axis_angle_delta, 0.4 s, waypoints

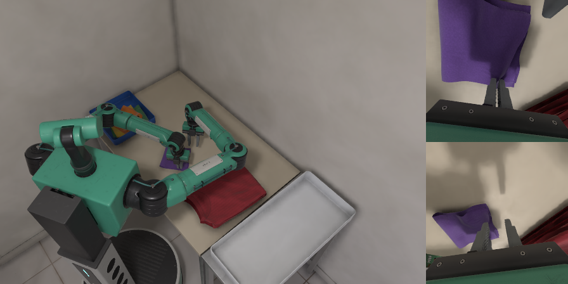R 580 -192 73, -29 -6 -96, 19 -98 0, 32. L 452 -164 26, 0 0 -100, 18 -98 0, 5. Base. Camera -449 -680 1543, 58 21 -79, 34 -94 0

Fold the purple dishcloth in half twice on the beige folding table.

right position: 0.0 0.0 0.0; rotation: -0.78 -0.62 -0.07 0.1
left position: 0.1 -0.3 0.0; rotation: -0.03 1.00 0.00 0.2; gripper: 0.0
base: 0.0 0.0 0.0
